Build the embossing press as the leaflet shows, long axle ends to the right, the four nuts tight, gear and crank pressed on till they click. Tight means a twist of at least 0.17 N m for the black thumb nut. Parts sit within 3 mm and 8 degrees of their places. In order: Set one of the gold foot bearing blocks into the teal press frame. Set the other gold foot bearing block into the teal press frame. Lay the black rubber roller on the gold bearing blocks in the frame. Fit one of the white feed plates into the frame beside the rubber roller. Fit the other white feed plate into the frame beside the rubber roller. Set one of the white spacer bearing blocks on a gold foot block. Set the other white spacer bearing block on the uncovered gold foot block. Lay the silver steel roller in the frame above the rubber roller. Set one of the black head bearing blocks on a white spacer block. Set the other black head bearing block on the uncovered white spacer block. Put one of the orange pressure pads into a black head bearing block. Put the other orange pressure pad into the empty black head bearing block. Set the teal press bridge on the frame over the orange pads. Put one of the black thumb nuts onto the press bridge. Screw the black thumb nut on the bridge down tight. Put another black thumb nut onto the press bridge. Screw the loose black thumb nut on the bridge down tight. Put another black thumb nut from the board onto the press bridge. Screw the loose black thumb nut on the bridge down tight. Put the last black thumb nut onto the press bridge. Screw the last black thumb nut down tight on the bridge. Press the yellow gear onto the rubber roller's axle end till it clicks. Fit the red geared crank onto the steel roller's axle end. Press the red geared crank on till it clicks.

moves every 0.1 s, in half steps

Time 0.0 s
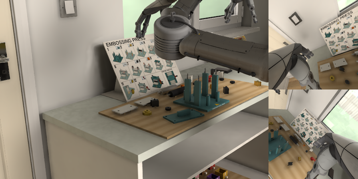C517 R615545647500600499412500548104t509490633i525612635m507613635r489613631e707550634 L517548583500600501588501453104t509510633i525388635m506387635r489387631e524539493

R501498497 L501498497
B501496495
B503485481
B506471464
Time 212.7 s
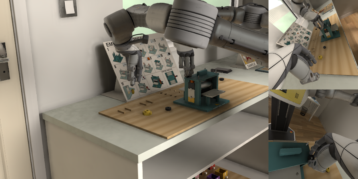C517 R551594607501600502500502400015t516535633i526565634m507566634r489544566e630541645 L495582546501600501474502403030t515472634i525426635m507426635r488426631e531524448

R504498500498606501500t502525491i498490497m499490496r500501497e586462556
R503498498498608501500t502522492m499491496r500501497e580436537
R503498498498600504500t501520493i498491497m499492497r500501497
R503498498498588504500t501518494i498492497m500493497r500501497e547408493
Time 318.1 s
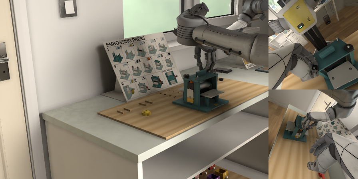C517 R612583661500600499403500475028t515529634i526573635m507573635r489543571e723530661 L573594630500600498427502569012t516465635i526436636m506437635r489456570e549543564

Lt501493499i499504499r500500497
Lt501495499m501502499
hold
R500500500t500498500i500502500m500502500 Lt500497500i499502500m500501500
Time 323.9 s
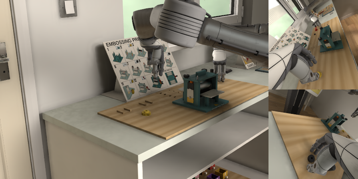C517 R610626701501600501477501403040t514523634i526578635m507578635r489543571e673562668 L516582567501600501474501403029t515472634i525427636m507427635r489456572e526525458

Rt501506500i500495500m500495500
Rt501509500i500492500m500491500
Rt502510500i500490500m500490500
Rt500503500i499499500m500498500
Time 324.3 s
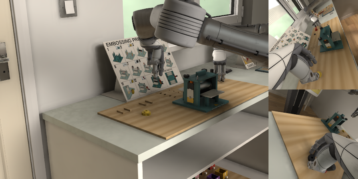C517 R610626701501600501477501403023t515531634i526571635m507570635r489543571e673562668 L516582567501600501474501403029t515472634i525427636m507427635r489456572e526525458

Rt501513497i499494499m500494498r500501498
Rt500498500i500498500m500497500r500501500
Rt500503499m500497499
Rt501514496i499493498m500493497r500500498
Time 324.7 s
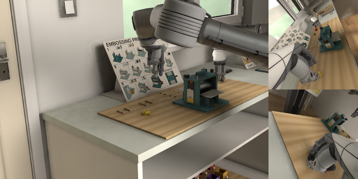C517 R610626701501600501477501403019t516533634i526568636m507567635r489544571e673562668 L516582567501600501474501403029t515472634i525427636m507427635r489456572e526525458

Rt503528490i498489496m499489495r500500497
Rt503526490i498488495m499489495r500500497
Rt502524491i498486496m499488496r500500497
Rt502522492m500489496r500500497
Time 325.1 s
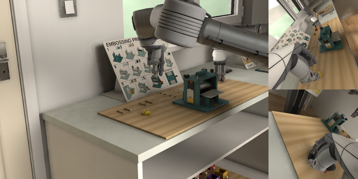C517 R610626701501600501477501403015t516537633i526568635m506566635r489544567e673562668 L516582567501600501474501403029t515472634i525427636m507427635r489456572e526525458

Rt501521493i498486496r500500497
Rt501519493i498488496m500491496r500501497
R501496497t501515495i498491497m500493497r500501497
R500478493t501513496i498492498m500494498r500501497
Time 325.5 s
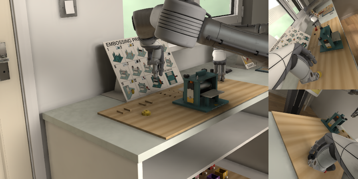C517 R610626701501600501477501403015t516536634i526568636m506566635r489545563e673562668 L516582567501600501474501403029t515472634i525427636m507427635r489456572e526525458

R499456487500496500500t500512496m500495498r500501497e496476500 Le497500506
R489436469500488500500t500512497i499493498e494466501
R479424452500484500500t500511497m500495498r500501498e495462499 L501498497
R475418441500480500500t500511497e492462498
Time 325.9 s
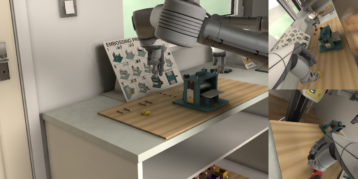C517 R606612693501600501486501401016t516535634i525568636m507566635r489546560e675555668 L516582567501600501474501403029t515472634i525427636m507427635r489456572e526525458

R475416434498478501500t500512496m500496498e489464497
R472416428498478501500t500511497i499494498e481460495
R469418423497476499500t500511497
R466424418497474499500t500512496
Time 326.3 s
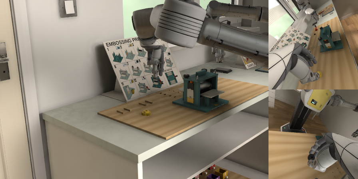C517 R600594677500600501504501400016t516535634i525568635m507566635r489546560e674546667 L516582567501600501474501403029t515472634i525427636m507427635r489456572e526525458

R461434414498472501500t500513496i499493498m500495498
R456450410500472500500t500513496
R455464403499472498500t500514496i499492497m500494498e441482481
R451476401497472499500t500514496e440484477
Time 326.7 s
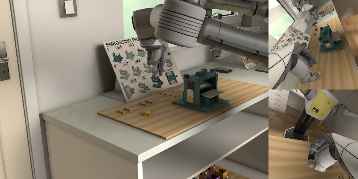C517 R590584657501600501525501403016t516535634i526568635m507566635r489546560e665541664 L516582567501600501474501403029t515472634i525427636m507427635r489456572e526525458

R451486401498472501500t500514496e435492476
R453494404498472501500t500514496e431500473
R454496406498472501500t500514496e429504470
R455498403498472501500t500514496e429504465
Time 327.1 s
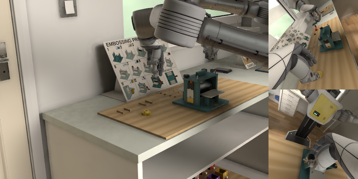C517 R579583636500600501545501411016t516535634i526568635m507566635r489546560e651539658 L516582567501600501474501403029t515472634i525427636m507427635r489456572e526525458

R458500400500472500500t500514496e427502459
R458500397500472500500t500514496e429500454
R460500396498472501500t500514496e427504450
R460498396498474501500t500514496e426504444
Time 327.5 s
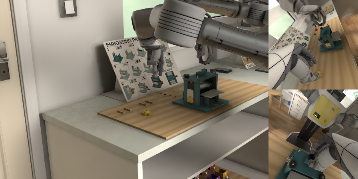C517 R569583614501600501563500423016t516535634i526568635m507566635r489546560e635539649 L516582566502600501474501403029t515472634i525427636m507427635r489456572e526525458

R460498400498474501500t500514496e426502437
R462500416499476503500t500513496e433500437
R469506430501480502500t500513496m500495498
R482520457500488500500t500513496i499493498
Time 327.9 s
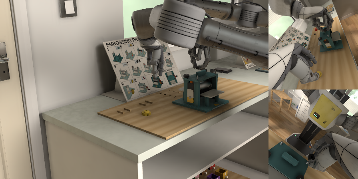C517 R561584596501600501575500434016t516535634i526568635m507566635r489546560e622539636 L516582566502600501474501403029t515472634i525427636m507427635r489456572e526525458

R492528482t500513496
R500520496499498503500t500513496
Rt500513496
Rt500513496
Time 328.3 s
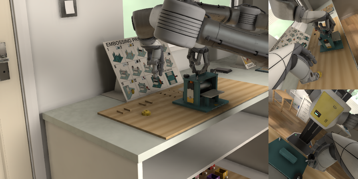C517 R560588595500600501576501435016t516535634i526568635m507566635r489546560e620542634 L516582567501600501474501404029t515472634i525427636m507427635r489456572e526525458

Rt500513496
Rt500513496
Rt500513496
R504498502t500513496
R505498504t500513496
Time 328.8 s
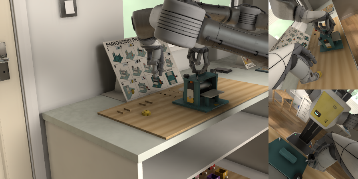C517 R560588595500600501576501435016t516535634i526568635m507566635r489546560e620542634 L516582567502600501474501403029t515472634i525427636m507427635r489456572e526525458

Rt500513496
Rt501513496
Rt501513496
Rt501513496
R503504501499500498500t501513496
R503510501500500496500t501513496
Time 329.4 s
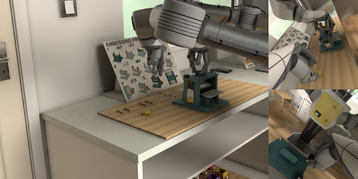C517 R560588596500600501576500435016t516535634i526568635m507566635r489546560e620542635 L516582566501600501474501403029t515472634i525427636m507427635r489456572e526525458

R501514502501502495500t501513496
R500512500t501513496
R502508499500500500500t501513496e494502494
R503508501t500512496i498493498m499494498e497494495
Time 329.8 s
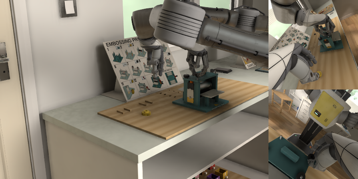C517 R560591596503600501576498435013t516537634i526567635m507565635r489546560e619543634 L516582567502600501474501403029t515472634i525427636m507427635r489456572e526525458

R501506502t500512496e496494493
Rt501513496
R503500501t501513496
Rt501513496i499491498
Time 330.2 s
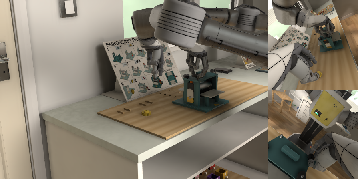C517 R560592596503600501576499435015t516536634i525568635m506565635r489546560e619542633 L516582566501600501474501403029t515472634i525427636m507427635r489456572e526525458

Rt500513496m500494498
R504502500t500513496
R504508500500500504500t500513496
R504510500499514505500t500512497m500495498
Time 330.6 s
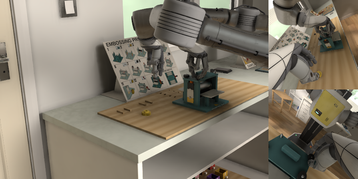C517 R560593596502600501576500435015t516535634i526568636m506565635r489546560e619543634 L516582566502600501474501403029t515472634i525427636m507427635r489456572e526525458

R505504501499540503500t500511497i499492498
R505504504501566502500t500511497i499493498m500496498e542498545
R505504504500588500500t500511497i499495498m500497499
R506502506498602501500t500510497e579484567
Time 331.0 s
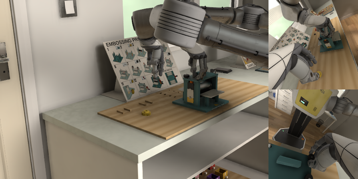C517 R560594596501600502539501408016t516534634i526567635m507565635r489546560e628542643 L516582566502600501474501404029t515472634i525427636m507427635r489456572e526525458

R506502506498606501500t500510497e587470562
R507502505498606501500t500511497i499493499e588454551
R508502502499606503500t500513496i499492498m500494498
R508502502499598503500t500514496i499491498
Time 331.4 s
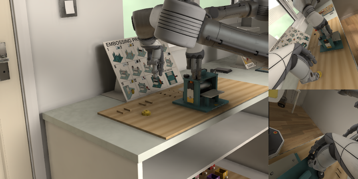C517 R560594596502600501462502408016t516535634i526568636m507566635r489546560e646531654 L516582566502600501474501403029t515472634i525427636m507427635r489456572e526525458

R508502502498584504500t500513496e549412492
R506504503499576503500t500512496
R505502501499570503500t499511497
R509502499498564501500t499510497i498492498m500495498e509454481
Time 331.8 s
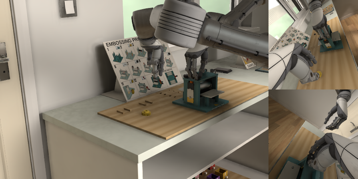C517 R560594597501600500417501445015t516535634i526568636m507566635r489546560e653509648 L516582566502600501474501403029t515472634i525427636m507427635r489456572e526525458

R509504499500560500500t499510497e508528521
R509504499500562500500t499510497e500556532
R507502500499580503500t499509497m500495498e483544515
R506502499501594502500t499509498
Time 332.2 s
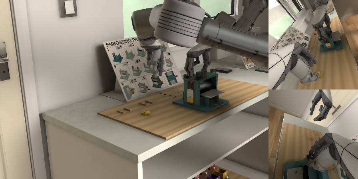C517 R560594597501600499401501483015t516536634i526569636m507567635r489546560e653515651 L516582567502600500474501404029t515472634i525427636m507427635r489456572e525525458

R505500497501586502500t499509498i498491497
R503500498500570500500t499507498i499493498m500496498
R503500498502544499500t500503499i500498499m500499499e464486470
R503498498502520499500t500500499i500501500m500501500
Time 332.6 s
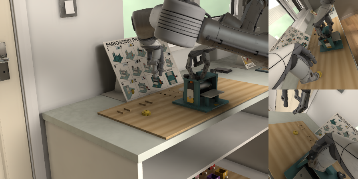C517 R560594597500600498409500541016t516535634i526568636m507566635r489546560e645514646 L516582567502600501474501404029t515472634i525427636m507427635r489456572e525525458

R502498499502484499500i500502500
R500498500500448500500t500500499m500501500
R500498500500420500500t500499500i500501500m500501500e544516535
R500498500500404500500t500498500i500503500m500503500
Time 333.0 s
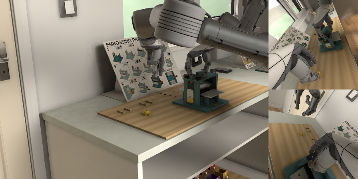C517 R560594597501600499402501520019t516534633i526570636m507568635r489546560e650516650 L516582567502600501474501404029t515472634i525427636m507427635r489456572e526525458

R502498499498412501500t499496500i500504500m500505500e529484506
R503496501497426502500t499496500e514460485
R501494502498434501500t500498500r500499502e501474486
R498494501499434503500r500499505e493538516
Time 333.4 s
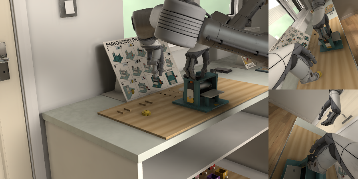C517 R560594596501600500412501453028t515530633i526574636m507573635r489546560e654510649 L516582566501600501474501403029t515472634i525427636m507427635r489456572e526525458

R500498500498432501500t500499501i499499500r500499506e487596540
R504498502499428498500r500499506
R504498500499418498500r500499506
R504498495499404498500r500499505
